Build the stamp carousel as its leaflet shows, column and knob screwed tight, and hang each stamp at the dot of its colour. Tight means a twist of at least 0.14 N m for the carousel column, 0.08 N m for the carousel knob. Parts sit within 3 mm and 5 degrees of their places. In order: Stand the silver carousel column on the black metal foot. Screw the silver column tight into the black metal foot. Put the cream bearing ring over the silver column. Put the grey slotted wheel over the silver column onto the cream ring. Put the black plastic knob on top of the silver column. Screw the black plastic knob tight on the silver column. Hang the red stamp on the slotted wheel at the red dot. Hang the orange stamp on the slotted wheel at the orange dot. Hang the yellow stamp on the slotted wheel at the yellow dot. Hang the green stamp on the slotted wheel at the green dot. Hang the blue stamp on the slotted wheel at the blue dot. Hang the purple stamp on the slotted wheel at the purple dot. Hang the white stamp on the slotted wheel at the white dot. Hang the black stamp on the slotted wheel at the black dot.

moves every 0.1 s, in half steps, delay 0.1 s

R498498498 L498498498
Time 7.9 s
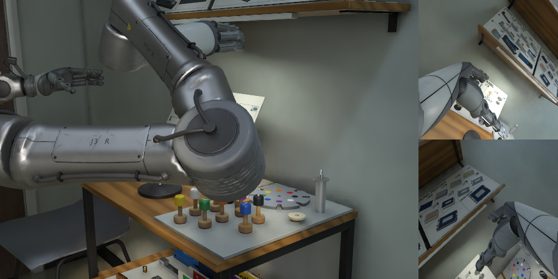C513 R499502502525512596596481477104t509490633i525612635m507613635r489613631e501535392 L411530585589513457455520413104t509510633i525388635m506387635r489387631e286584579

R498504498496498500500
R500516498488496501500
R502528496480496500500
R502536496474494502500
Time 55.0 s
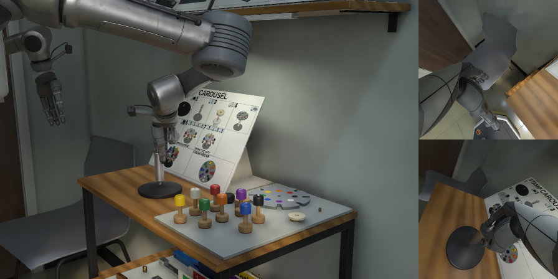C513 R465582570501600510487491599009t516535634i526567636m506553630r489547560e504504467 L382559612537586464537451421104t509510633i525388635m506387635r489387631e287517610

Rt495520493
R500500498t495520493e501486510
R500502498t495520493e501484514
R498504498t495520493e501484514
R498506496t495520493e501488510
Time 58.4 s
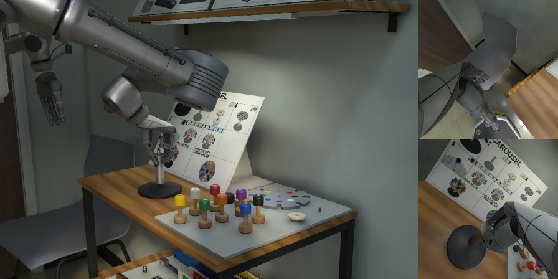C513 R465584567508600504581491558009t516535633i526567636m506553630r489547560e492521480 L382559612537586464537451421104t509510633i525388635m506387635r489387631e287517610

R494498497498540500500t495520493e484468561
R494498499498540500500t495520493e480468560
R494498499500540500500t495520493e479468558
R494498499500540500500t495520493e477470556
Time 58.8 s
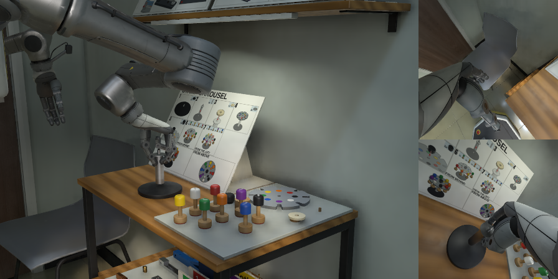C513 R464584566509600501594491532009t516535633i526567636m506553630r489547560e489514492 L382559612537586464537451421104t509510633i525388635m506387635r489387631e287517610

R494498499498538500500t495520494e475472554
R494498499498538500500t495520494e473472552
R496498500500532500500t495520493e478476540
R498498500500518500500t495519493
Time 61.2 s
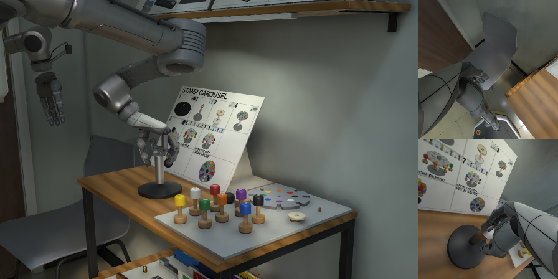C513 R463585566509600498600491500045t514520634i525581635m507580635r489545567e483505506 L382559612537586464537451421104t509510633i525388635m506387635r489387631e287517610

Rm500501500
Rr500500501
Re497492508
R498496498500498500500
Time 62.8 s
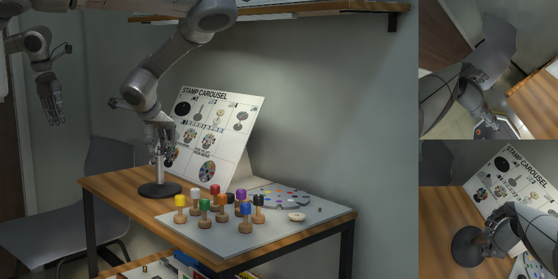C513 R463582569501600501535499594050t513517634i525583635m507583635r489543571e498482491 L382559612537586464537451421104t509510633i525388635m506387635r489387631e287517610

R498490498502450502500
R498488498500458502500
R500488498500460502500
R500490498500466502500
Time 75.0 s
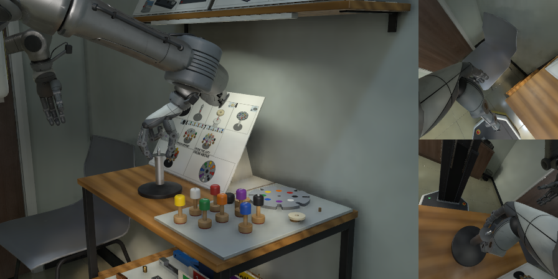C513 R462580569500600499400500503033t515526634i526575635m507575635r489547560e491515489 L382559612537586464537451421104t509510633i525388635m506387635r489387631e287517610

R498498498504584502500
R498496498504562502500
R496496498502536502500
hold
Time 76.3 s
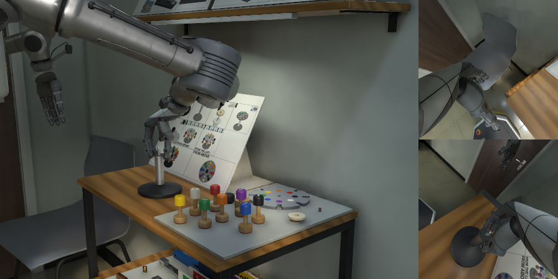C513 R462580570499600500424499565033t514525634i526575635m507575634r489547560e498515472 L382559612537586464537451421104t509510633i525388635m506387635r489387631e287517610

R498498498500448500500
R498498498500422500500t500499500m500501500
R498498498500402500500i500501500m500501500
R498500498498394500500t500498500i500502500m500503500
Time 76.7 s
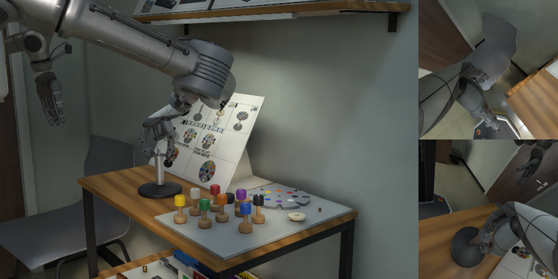C513 R462580569499600500404499527037t514523634i526576635m507576634r489547560e495516480 L382559612537586464537451421104t509510633i525388635m506387635r489387631e287517610

R500498498498392500500t499495500i500507500m500506501r500499502
R498496498498392498500t499494500i500507500m500506501r500498506
R498496496498392498500t499496500m500505501r500497507
R498496496498392498500t500499500r500498507
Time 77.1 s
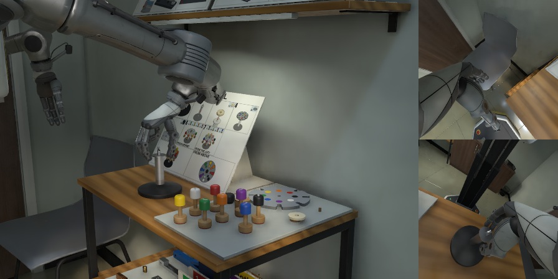C513 R461581569499600500413499451048t513518634i526583635m507582635r489545564e485511501 L382559612537586464537451421104t509510633i525388635m506387635r489387631e287517610

R498496496498392498500r500499505
R498496496498392498500
R500496496496392498500r500500502
R500496496496392496500
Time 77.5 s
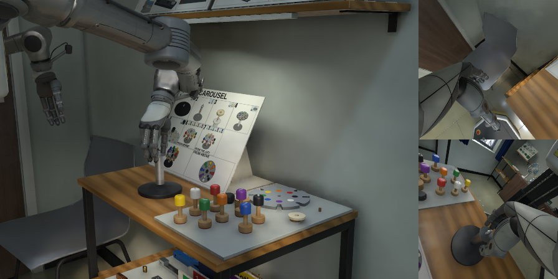C513 R462581569500600500473500404050t513518634i526584635m507583636r489544570e475504515 L382559612537586464537451421104t509510633i525388635m506387635r489387631e288517610

R500494496498392498500
R500494496498392498500
R500496496498394498500
R500496496498394498500
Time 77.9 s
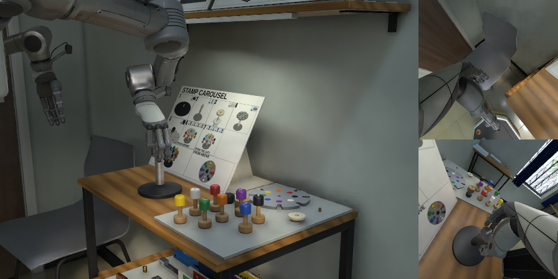C513 R462580569501600501559500419050t513518634i526584635m507583636r489544571e473492520 L382559612537586464537451421104t509510633i525388635m506387635r489387631e288517610

R500496496498394498500
R500496496498396498500
R498498498500396500500
R500498498500396500500
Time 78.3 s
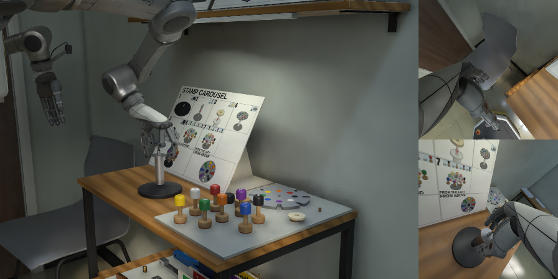C513 R463580569502600501597498475050t513518634i526584635m507583636r489544571e476483519 L382559612537586464537451421104t509510633i525388635m506387635r489387631e288517610

R500496496500398500500
R500496496500398500500
R500498496500396500500
R500498496500396500500
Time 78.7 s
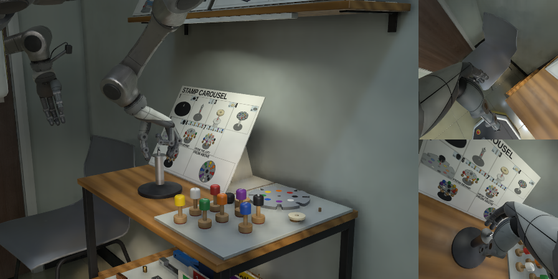C513 R463580570501600501586498551050t513518634i526584635m507583636r489544571e483471513 L382559612537586464537451421104t509510633i525388635m506387635r489387631e288517610

R500496498502396502500
R500496498502396502500
R502496496500400502500e517466471
R502496496500416502500e514482477
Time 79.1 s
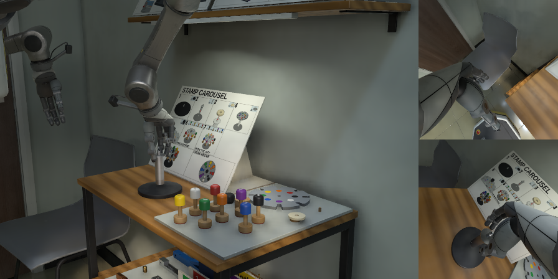C513 R462580570501600501525499597050t513518634i526584635m507583636r489544571e489462505 L382559612537586464537451421104t509510633i525388635m506387635r489387631e287517610

R502496500502438502500e507492489
R504496500502466502500
hold
R500498500
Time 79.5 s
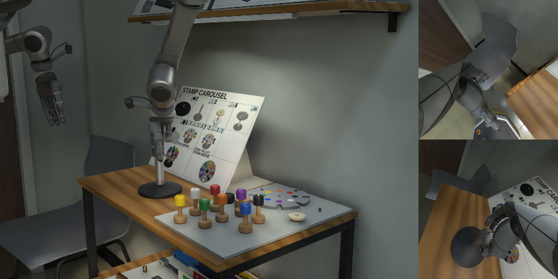C513 R462580570500600501485499599050t513518634i526584635m507583636r489544571e490458502 L382559612537586464537451421104t509510633i525388635m506387635r489387631e287517610

hold
Rt500502500i500498500m500498500
R500500498502504500500t501505500i500495500m500494500
R500500498502508500500t501509500i500492500m500491500
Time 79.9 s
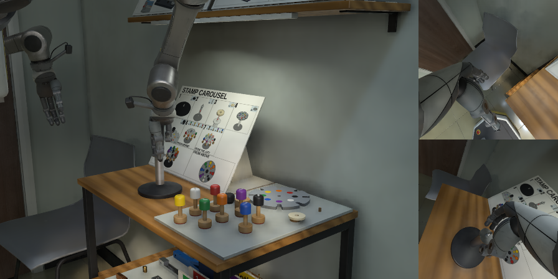C513 R462580570500600501487499599046t513520634i526582635m507581636r489544571e491459502 L382559612537586464537451421104t509510633i525388635m506387635r489387631e287517610

R500498498500510500500t502510500i500490500m500495500
R500498498500514500500t500499500i500495500m500494500
R498498498500530500500t500501500m500499500
R498498498500550500500t501507498m500497499
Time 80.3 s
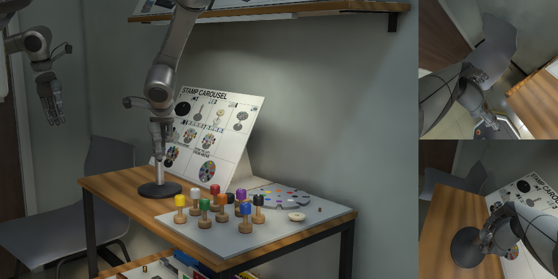C513 R462580570499600501496499600036t514522635i526574636m507574636r489544571e492460501 L382559612537586464537451421104t509510633i525388635m506387635r489387631e287517610

R500500498500574500500t501514497i499496499m500496498r500500497
R500500498502594500500t501517496i499494498m500494497
R498498498502604500500t501515497m500494498r500500497
R498498500500606498500t501515497m500494498r500500497e468554547
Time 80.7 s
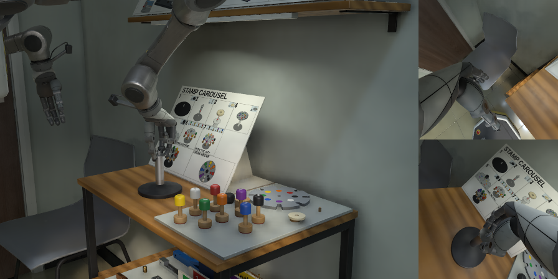C513 R463580569499600502552499585033t514524634i526574635m507574635r489544568e495471498 L382559612537586464537451421104t509510633i525388635m506387635r489387631e287517610

R498498502500606498500t501515497i499494499r500500497
R498498502500606498500t501515497r500500497
R498498500500606498500t501515497r500501497
R498498500500604498500t501515497r500501497
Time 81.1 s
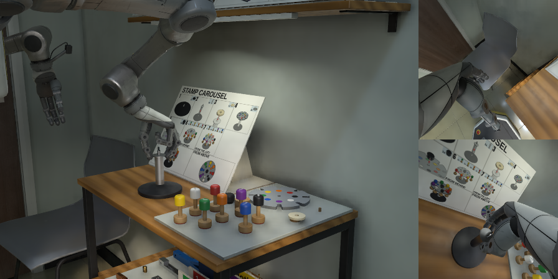C513 R463581569500600502597499523033t514524634i525573635m507573635r489544565e488482507 L382559612537586464537451421104t509510633i525388635m506387635r489387631e287517610

R498498502500604498500t501515497r500501497
R498498502500606500500t501515497r500501497
R498498500500606500500t500514497m500493498e457540530
R500498500498604500500t500513497i499493498r500501499e457518532
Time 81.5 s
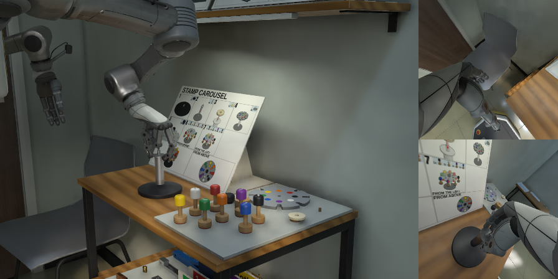C513 R463581568501600501586499448033t514526634i526574635m507574635r489545561e479494514 L382559612537586464537451421104t509510633i525388635m506387635r489387631e288517610

R500496500500604500500t500513497r500501499e463516529
R500496500500606498500t500513497e470516519
R500496500500606500500t500512497i499492498
R500496500502606500500t500512497
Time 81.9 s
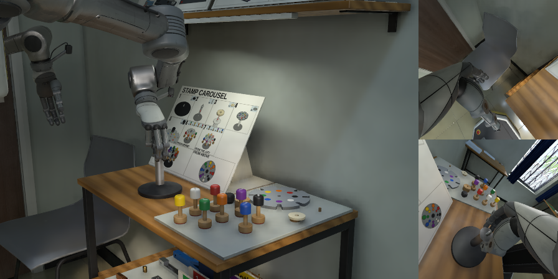C513 R462581568502600499525498403033t515526634i526575635m507575635r489546560e472498519 L382559612537586464537451421104t509510633i525388635m506387635r489387631e288517610

R500496498502606500500t499512497m500491497
R500496498502604500500t499511498
R500498498502604500500t499512498
R500498498502604500500t499512497
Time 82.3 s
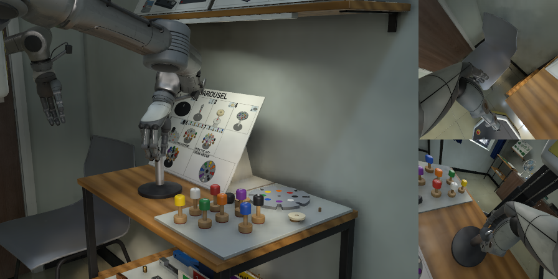C513 R462581569501600498450499414032t515526634i526575635m507574635r489546560e474505515 L382559612537586464537451421104t509510633i525388635m506387635r489387631e287517610

R500496498502606502500t499512497
R500496498502606502500t499512497
R500496498502606502500t499512498m499493498
R500496498502606502500t499512498
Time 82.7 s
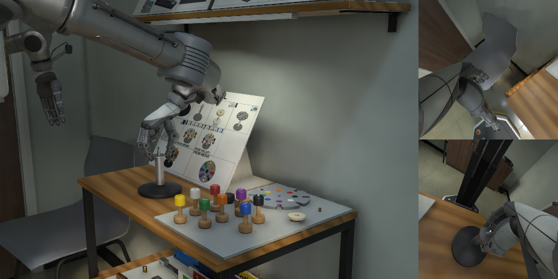C513 R462581569500600498404500474032t515526634i526574635m507573635r489546560e485512500 L382559612537586464537451421104t509510633i525388635m506387635r489387631e287517610

R500496498504606502500t499513498
R500496498504602500500t499513497
R498496498504586502500t499513497m500494498
R498496498504564502500t499513497
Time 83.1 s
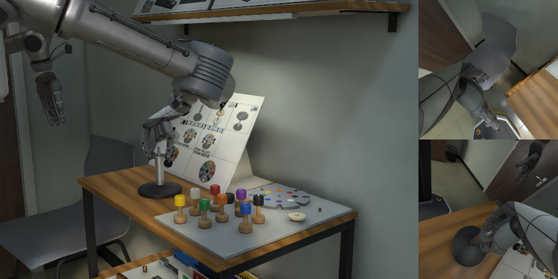C513 R462581569500600499412501547032t514526634i526574635m506573635r489546560e495517480 L382559612537586464537451421104t509510633i525388635m506387635r489387631e287517610

R498496500504536502500t499513497
Rt499513497
R498494498t499514497m500495498
Rt499514497i499494499
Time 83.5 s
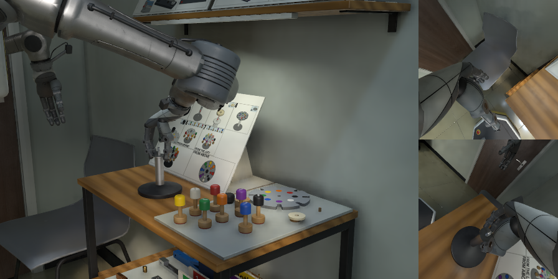C513 R462581570499600500425499566032t514525634i526573635m506572635r489546560e497517472 L382559612537586464537451421104t509510633i525388635m506387635r489387631e287517610

Rt499510498i499495499m500496499
R498496498500498500500t500504500i500498500m500499500
R498496498500492500500t500499500i500500499m500500499
R500496498500472500500i500501500m500501500
R500498498500448500500
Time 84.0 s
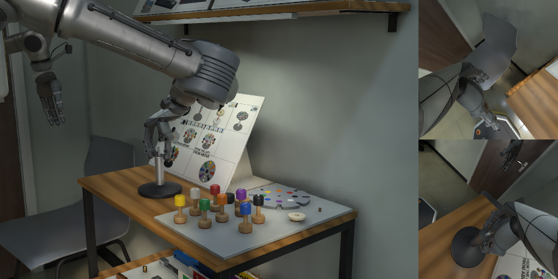C513 R462581570499600500421499562035t514523635i526574635m506574635r489546560e497517473 L382559612537586464537451421104t509510633i525388635m506387635r489387631e287517610

R500498498500424500500t500499500i500501500m500501500
R500498498500406500500t500498500i500503500m500503500
R498498498500396498500t499494500i500507500m500509500r500499503
R498498498500394498500i499508500m500510500r500499506
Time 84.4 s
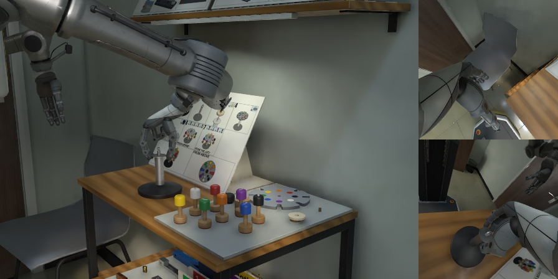C513 R462581569499600500400499507039t514522634i526577635m506576636r489546560e492516485 L382559612537586464537451421104t509510633i525388635m506387635r489387631e287517610

R498496498498394498500i500505500m500506500r500499506
R498496496498394498500t500499500i500502500r500499506
R500496496498394498500r500499505
R500498496498394496500r500498505
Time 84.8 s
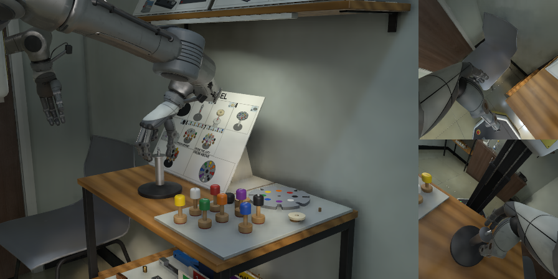C513 R462581569498600500425499434050t513517634i526584635m506584636r489545567e482510505 L382559612537586464537451421104t509510633i525388635m506387635r489387631e287517610

R500498498498394496500r500499503
R500496496498394496500
R500496496498392496500
R500498496498394496500
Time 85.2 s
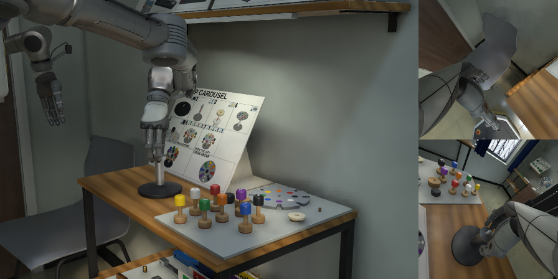C513 R462581569500600500493500400050t513517634i526584635m506584636r489543571e473502517 L382559612537586464537451421104t509510633i525388635m506387635r489387631e288517610

R500498496500394496500
R502498496500394498500
R502496496498394498500
R500496496498396498500
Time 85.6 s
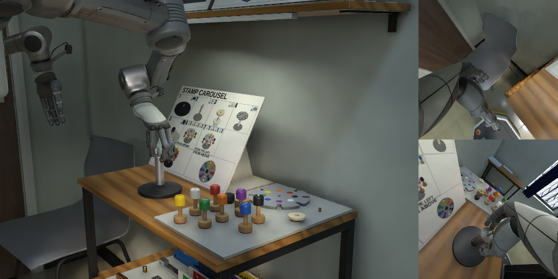C513 R463581569501600500567499425050t513517634i526584635m506584636r489543571e473492520 L382559612537586464537451421104t509510633i525388635m506387635r489387631e288517610

R498498496500396500500
R498498498500396500500
R500496498500396500500
R500496496500396500500
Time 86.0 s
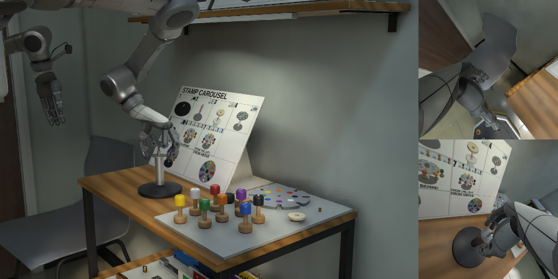C513 R463581569502600501600498495050t513518634i526584635m506584636r489543571e478480518 L382559612537586464537451421104t509510633i525388635m506387635r489387631e288517610

R498498496500396500500
R498498496502396500500
R500496498502398502500
R500496498500398502500
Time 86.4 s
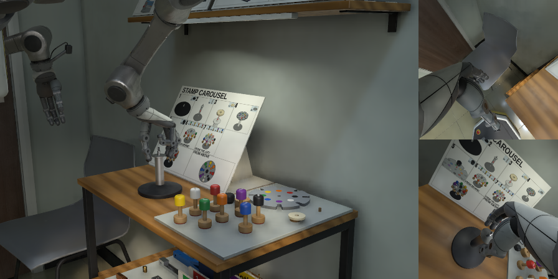C513 R463581570501600501574498567050t513518634i526584635m506584636r489543571e485469511 L382559612537586464537451421104t509510633i525388635m506387635r489387631e288517610

R500496498502396502500
R500498496502398502500
R502498496502416502500e512478479
R502496498500438502500e507492489
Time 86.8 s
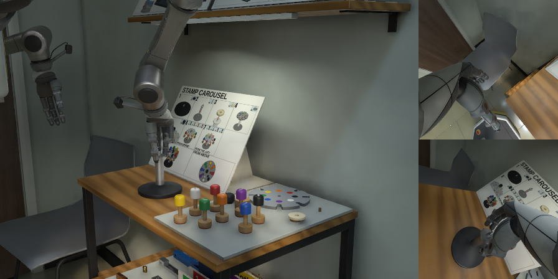C513 R462581570500600501507499600050t513518634i526584635m506584636r489543571e490460504 L382559612537586464537451421104t509510633i525388635m506387635r489387631e287517610

R504496500502466502500
R504496502502490502500
hold
hold
